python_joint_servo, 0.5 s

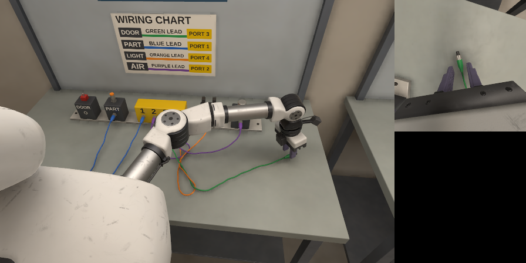R joints 13 96 93 63 86 78 -15, 724 -498 38, 10 -18 -98, -87 -48 0, 30. Torso joints 555. Base. Camera 59 -272 762, 71 11 -70, 13 -99 -3
arm.servo_j([0.233, 1.681, 1.630, 1.096, 1.502, 1.367, -0.267])
arm.gripper.move(0.030)
torso.move(0.555)
base.move(0.000, 0.000, 0.000)

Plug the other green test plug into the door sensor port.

arm.servo_j([0.261, 1.645, 1.648, 1.049, 1.517, 1.339, -0.238])
arm.gripper.move(0.000)
